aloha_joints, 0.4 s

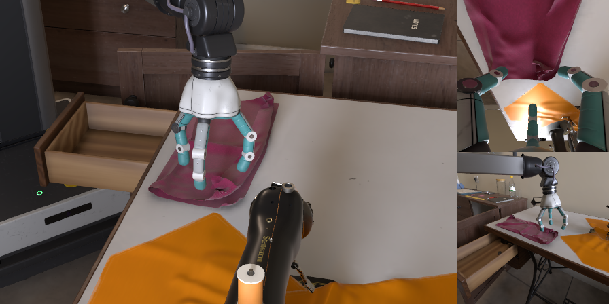R joints -1 272 272 -8 -82 -13, 1069 -13 817, 15 -14 -98, 96 27 10, 92, tips 0 -54 147, 47 27 147, -47 27 147. Torso joints 578. Camera 1883 -502 1458, -71 46 -54, 54 84 0
[-0.021, 0.272, 0.272, -0.140, -1.428, -0.232, 0.65, 0.000, -0.054, 0.147, 0.047, 0.027, 0.147, -0.047, 0.027, 0.147, 0.578]

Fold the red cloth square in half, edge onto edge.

[-0.021, 0.272, 0.272, -0.140, -1.428, -0.232, 0.65, 0.000, -0.054, 0.147, 0.047, 0.027, 0.147, -0.047, 0.027, 0.147, 0.550]
